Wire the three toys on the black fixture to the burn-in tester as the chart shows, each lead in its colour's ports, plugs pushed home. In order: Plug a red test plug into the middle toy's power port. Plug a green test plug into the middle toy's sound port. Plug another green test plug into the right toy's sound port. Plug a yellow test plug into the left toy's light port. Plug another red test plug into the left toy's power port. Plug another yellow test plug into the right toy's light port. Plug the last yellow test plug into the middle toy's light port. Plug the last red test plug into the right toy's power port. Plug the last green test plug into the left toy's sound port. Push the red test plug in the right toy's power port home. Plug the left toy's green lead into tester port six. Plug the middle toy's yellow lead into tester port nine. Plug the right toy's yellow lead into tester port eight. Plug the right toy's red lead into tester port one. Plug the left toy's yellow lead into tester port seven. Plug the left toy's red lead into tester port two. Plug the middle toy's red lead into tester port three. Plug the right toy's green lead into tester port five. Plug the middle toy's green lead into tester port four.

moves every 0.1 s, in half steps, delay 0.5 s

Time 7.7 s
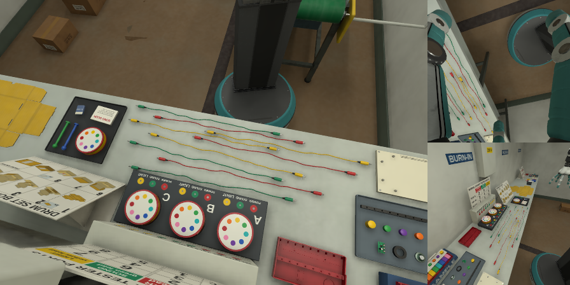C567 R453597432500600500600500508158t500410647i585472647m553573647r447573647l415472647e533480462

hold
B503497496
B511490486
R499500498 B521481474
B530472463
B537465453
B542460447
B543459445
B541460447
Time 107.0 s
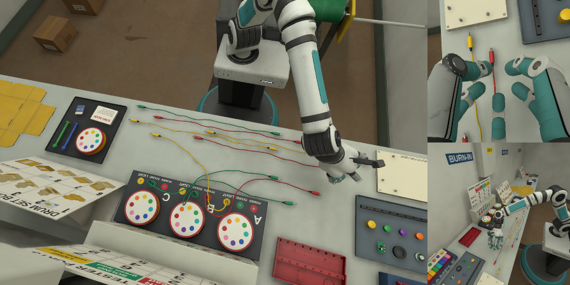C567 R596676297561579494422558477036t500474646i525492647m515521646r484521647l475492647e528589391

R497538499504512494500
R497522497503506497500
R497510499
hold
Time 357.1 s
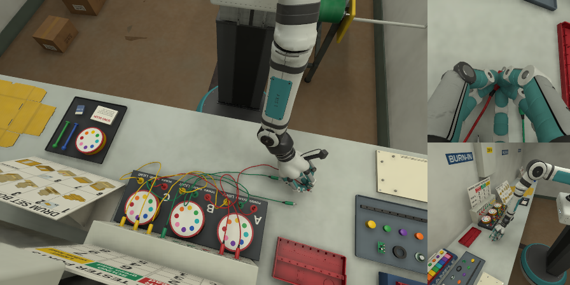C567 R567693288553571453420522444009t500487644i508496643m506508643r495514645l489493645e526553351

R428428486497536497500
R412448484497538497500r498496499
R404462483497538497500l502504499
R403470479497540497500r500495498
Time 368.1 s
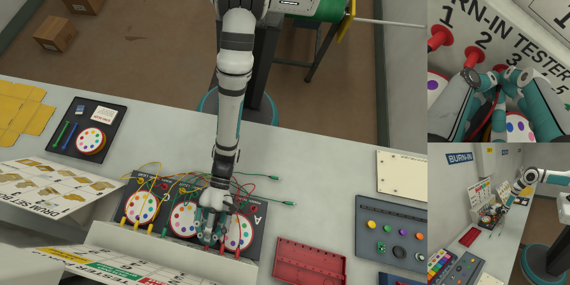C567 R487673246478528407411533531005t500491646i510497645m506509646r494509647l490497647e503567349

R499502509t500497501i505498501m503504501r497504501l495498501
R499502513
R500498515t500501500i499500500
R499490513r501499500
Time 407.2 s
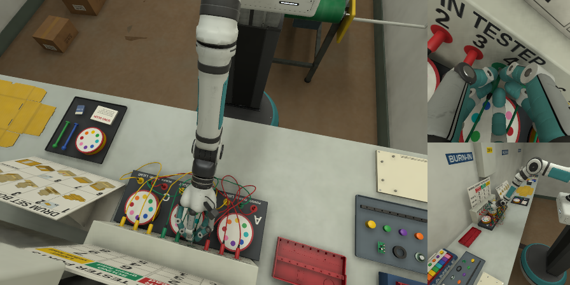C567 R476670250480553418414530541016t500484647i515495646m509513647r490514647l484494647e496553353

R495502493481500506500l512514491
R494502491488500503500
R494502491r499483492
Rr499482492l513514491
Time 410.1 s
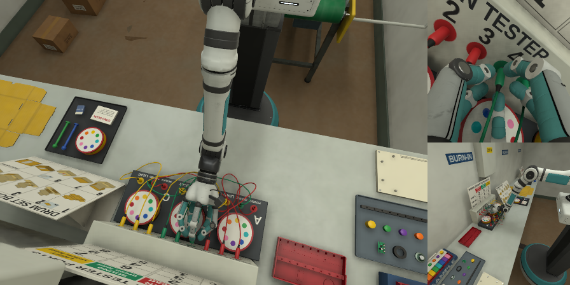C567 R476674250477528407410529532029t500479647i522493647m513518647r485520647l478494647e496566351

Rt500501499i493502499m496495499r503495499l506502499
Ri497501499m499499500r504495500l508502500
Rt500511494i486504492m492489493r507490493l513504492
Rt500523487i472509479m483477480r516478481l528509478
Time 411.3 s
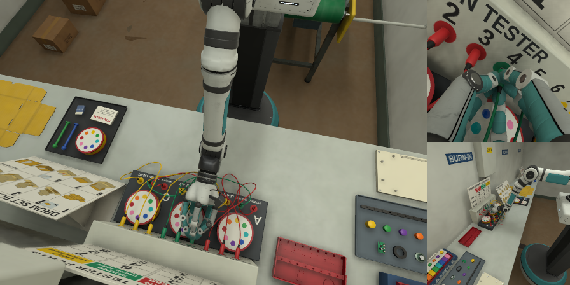C567 R476673250477528407410529531006t500492647i511498647m507511647r493510647l491497647e496566351

hold
hold
hold
R493502488t500529477i462511464r522469467l537512463
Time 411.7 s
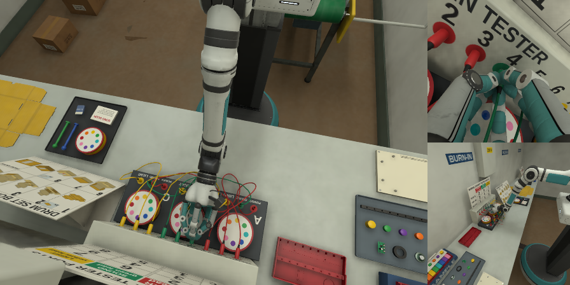C567 R476673249477528407410529531006t500492646i510498647m507510647r493510646l491497647e496566351

R494502490t500519485i472508475m483476476r516477477l527508475
R494502491t500494497i498499493m499497493r501498494l500500493
R495504493t500477500i521492499m513516499r488516500l478493499
R495504498t500473501i526490501m516520501r486521502l474492501
R498502505t500475502i527491503m517522503r485522503l473492503
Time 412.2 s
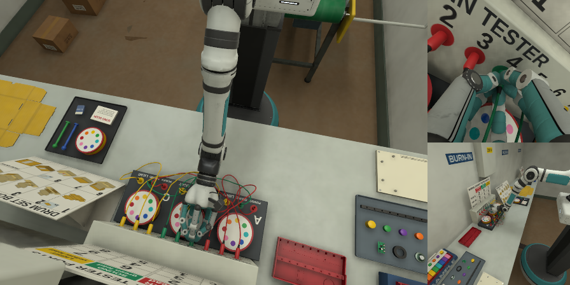C567 R476673248477529407410529531006t500492646i510498647m507511647r493510646l491497647e496567351

R502502510t500489501i513495502m508511502r493511502l487496502
R503504514i503499500m502503500r498503500l496499500
R502498514t500501500m499499500
R499492513t500501500r501499500l501500500
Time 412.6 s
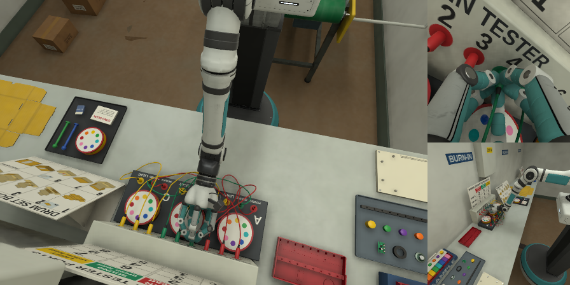C567 R476673248477528407410529531013t500485644i513496643m508512643r490512643l487495644e496567351

R499484509
R498478505l501500500
R498474501
R498472501
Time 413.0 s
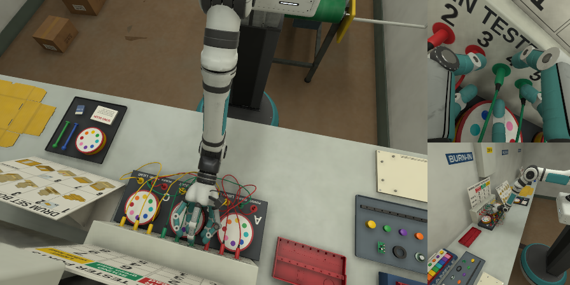C567 R476673250477528407410529531060t500462647i537488647m523531646r478531647l464488647e496565351

R500472504
R501470508
R505466522
R509464537
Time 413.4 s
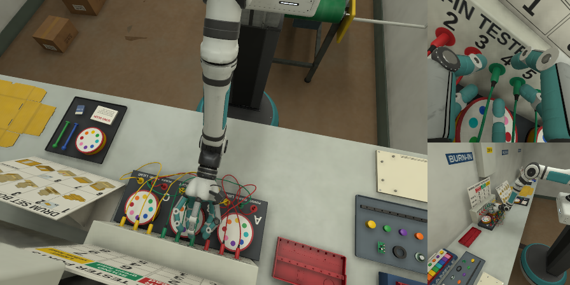C567 R477669253477528407410529531058t500463647i535488646m522530646r478530647l464488647e496560352

R513464559
R516470578
R519474583
R519476585
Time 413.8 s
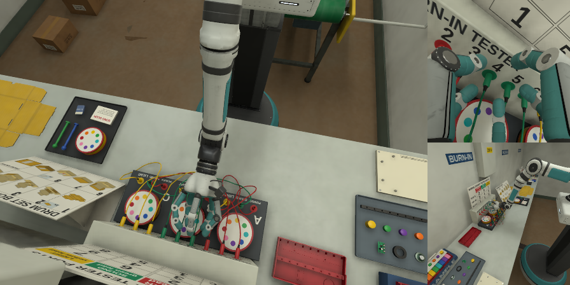C567 R477662254477528407410529531058t500463647i535488646m522530646r478530647l465489647e497553353

R520478587
R520482591
R517482590
R517484584
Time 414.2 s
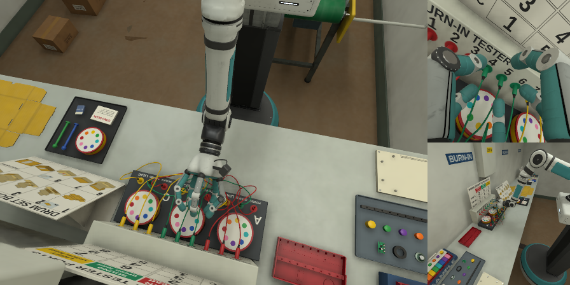C567 R481653268477528407410529531058t500463647i535488646m522530646r478530647l465489646e498541357

R511488565
R506494541
R500500517
hold
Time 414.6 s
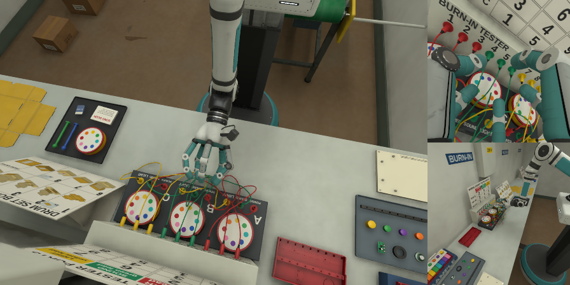C567 R486648285477529407410529531058t500463647i535488646m522530646r478530647l465489646e499531362

hold
hold
hold
hold
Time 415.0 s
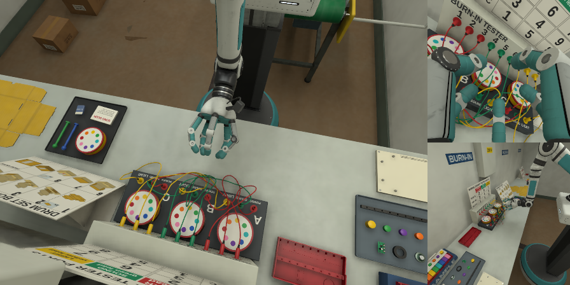C567 R490643303477528407410529531058t500463647i535488646m522530646r478530647l465489646e500525365

hold
hold
hold
hold
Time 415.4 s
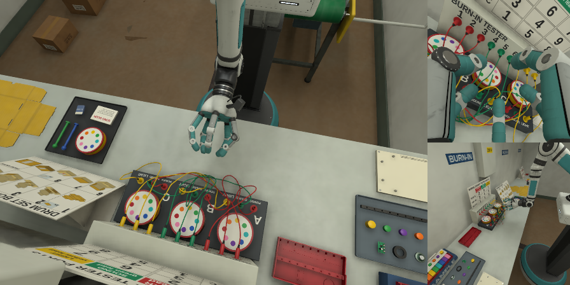C567 R490643304477528407410529531058t500463647i535488646m522530646r478530647l465489646e500525366

hold
hold
hold
hold
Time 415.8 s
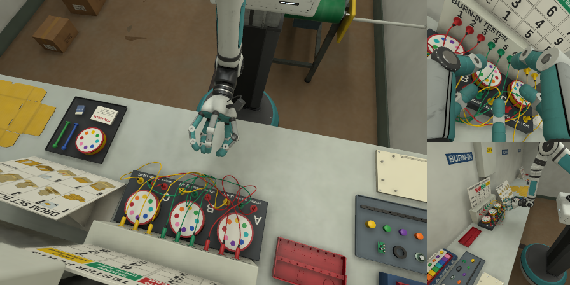C567 R490643304477528407410529531058t500463647i535488646m522530646r478530647l465489646e500525365

done
